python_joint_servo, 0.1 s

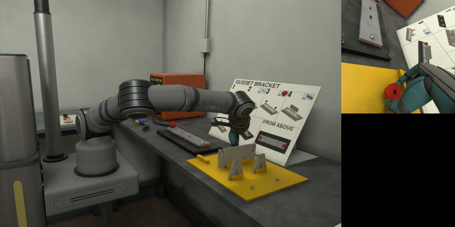R joints -97 -64 -101 86 -32 59 -58, 494 -189 27, -1 0 -100, 71 71 0, 17, tips 12 19 104, 13 59 105, 6 37 55. Torso joints 470. Base. Camera -94 -807 336, 47 86 -21, 88 -47 1
arm.servo_j([-1.691, -1.122, -1.765, 1.493, -0.564, 1.034, -1.008])
arm.gripper.move(0.017)
arm.move_thumb(0.012, 0.019, 0.104)
arm.move_index(0.013, 0.059, 0.105)
arm.move_middle(0.006, 0.037, 0.055)
torso.move(0.470)
base.move(0.000, 0.000, 0.000)

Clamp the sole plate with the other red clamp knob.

arm.servo_j([-1.694, -1.081, -1.719, 1.453, -0.533, 1.107, -1.000])
arm.gripper.move(0.002)
arm.move_thumb(0.014, 0.034, 0.100)
arm.move_index(0.015, 0.043, 0.101)
arm.move_middle(0.006, 0.037, 0.054)
